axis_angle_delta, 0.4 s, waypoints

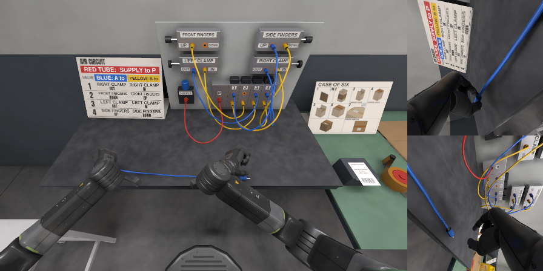R 393 -150 80, 4 -71 -70, 100 0 6, 11, tips 15 29 124, 15 65 126, 6 44 74, -10 40 66, -22 39 60. L 419 406 40, 4 71 -71, -100 0 -6, 3, tips 14 -33 125, 17 -58 126, 6 -45 63, -10 -43 56, -22 -42 51. Base. Head 0 48. Camera 70 2 620, 67 0 -74, 0 -100 0

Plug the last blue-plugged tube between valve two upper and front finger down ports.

right position: -0.3 0.1 -6.9; rotation: 0.05 -0.11 -0.99 2.2; thumb: 0.0 0.0 0.0; index: 0.1 0.0 -0.1; middle: 0.0 0.0 0.0; ring: 0.0 0.0 0.0; little: 0.0 0.0 0.0
left position: 0.0 0.0 0.0; gripper: 0.0; thumb: 0.3 -1.4 -0.4; index: 0.2 1.3 -0.4; middle: 0.0 0.0 0.0; ring: 0.0 0.0 0.0; little: 0.0 0.0 0.0
